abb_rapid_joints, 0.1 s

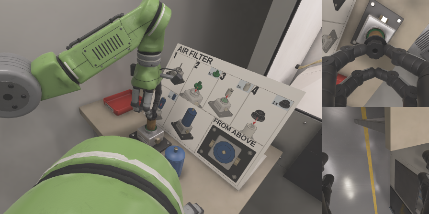R joints -13 -40 62 92 142 115 141, 442 -117 998, 34 8 -94, 92 21 34, 126, tips 18 -74 147, 18 74 147, -18 74 147, -18 -74 147. L joints 4 9 36 73 108 161 148, 538 228 1010, 0 0 -100, -72 -69 0, 19, tips 19 17 146, 18 -18 147, -18 -6 142, -18 6 142. Torso joints 826. Base. Camera 360 -178 1338, 40 71 -58, 90 -43 8
T_ROB_R: MoveAbsJ [-12.5,-40.0,62.2,92.1,141.7,115.4,141.4], vmax, fine, tool0;
T_ROB_R: g_MoveTo 126.1;
T_ROB_R: Set_thumb [18.4,-73.9,146.7];
T_ROB_R: Set_index [18.4,73.7,146.7];
T_ROB_R: Set_middle [-18.4,73.7,146.7];
T_ROB_R: Set_ring [-18.4,-73.7,146.7];
T_ROB_L: MoveAbsJ [3.7,8.7,36.1,72.8,107.8,161.4,148.2], vmax, fine, tool0;
T_ROB_L: g_MoveTo 19.2;
T_ROB_L: Set_thumb [18.6,16.9,145.9];
T_ROB_L: Set_index [18.4,-18.3,146.6];
T_ROB_L: Set_middle [-18.4,-5.5,141.9];
T_ROB_L: Set_ring [-18.4,5.5,141.9];
Set_torso [826.0];
Set_base [0.0,0.0,0.0];

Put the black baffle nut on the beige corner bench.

T_ROB_R: Set_thumb [18.4,-73.8,146.7];
T_ROB_R: Set_index [18.4,73.6,146.7];
T_ROB_R: Set_middle [-18.4,73.6,146.7];
T_ROB_R: Set_ring [-18.4,-73.6,146.7];
T_ROB_L: MoveAbsJ [3.7,8.6,37.2,71.8,108.0,161.3,145.3], vmax, fine, tool0;
T_ROB_L: g_MoveTo 4.6;
T_ROB_L: Set_thumb [18.5,-0.1,138.4];
T_ROB_L: Set_index [18.4,7.8,134.6];
T_ROB_L: Set_middle [-18.4,6.6,135.9];
T_ROB_L: Set_ring [-18.4,-7.5,135.2];
Set_base [-0.1,-0.1,0.0];
